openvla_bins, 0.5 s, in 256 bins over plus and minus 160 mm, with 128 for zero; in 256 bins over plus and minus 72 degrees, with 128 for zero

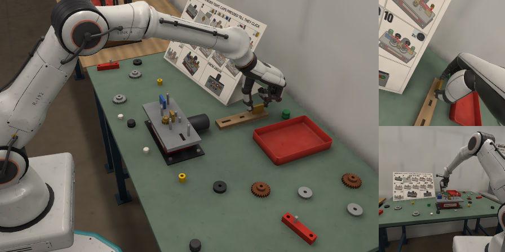R 229 -73 1197, 0 77 63, 92 -25 31, 21, tips 21 37 177, 21 96 178, 9 62 105, -14 57 94, -30 55 85. Base. Camera 755, 0 -77 -64

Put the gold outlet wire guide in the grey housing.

128 128 128 128 128 128 4 129 143 124 130 117 124 128 128 121 128 128 122 129 129 123 128 128 128
